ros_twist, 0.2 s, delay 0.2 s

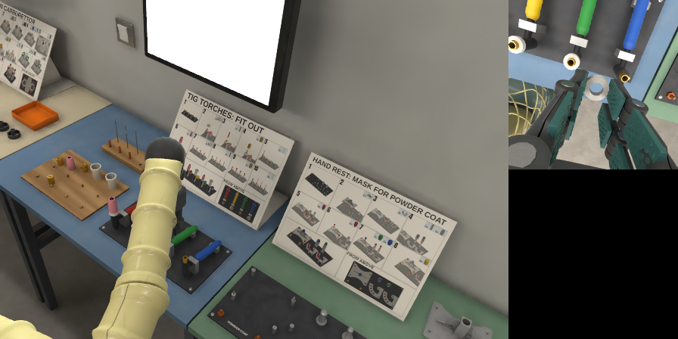R 553 -470 183, 0 1 -100, 0 -100 -1, 24. Base. Camera 21 -1010 1026, 66 39 -64, 57 -81 10

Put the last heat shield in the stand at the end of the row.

twist: {linear: {x: 0.000, y: -0.051, z: -0.123}, angular: {x: 0.00, y: 0.00, z: 0.00}}
gripper: {position: 0.018}
cmd_vel: {linear: {x: 0.000, y: 0.000}, angular: {z: 0.00}}
